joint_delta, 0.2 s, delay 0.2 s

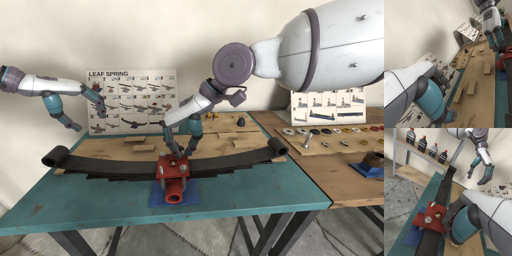R joints 160 43 -115 120 121 -42 -16, 601 -2 121, -1 0 -100, 17 98 0, 5, tips 20 42 153, 34 68 155, 8 65 154. L joints -22 106 69 110 117 -46 -20, 718 298 170, 17 -20 -96, -63 73 -26, 57, tips 21 -19 153, 30 -97 155, 6 -96 155. Torso joints 271. Base. Head -4 31. Camera 270 -6 393, 85 -6 -52, -7 -100 0

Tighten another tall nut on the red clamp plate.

R602477416571270557941495t503516495i497490496m500494497 L504501502500499496503499t500500500i500500500m500500500 T496 B500500500
